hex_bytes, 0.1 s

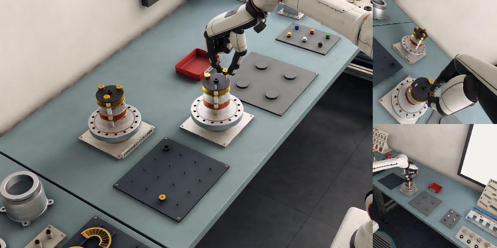R 60 893 1261, 0 100 0, -93 0 38, 3, tips 22 49 176, 23 83 178, 9 64 89, -15 61 80, -31 60 72. Base. Camera 1079, -3 66 75, 100 5 0

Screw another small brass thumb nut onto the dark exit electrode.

7F2803818800800800FF5800800800800800800800800800800800800800800800800800800
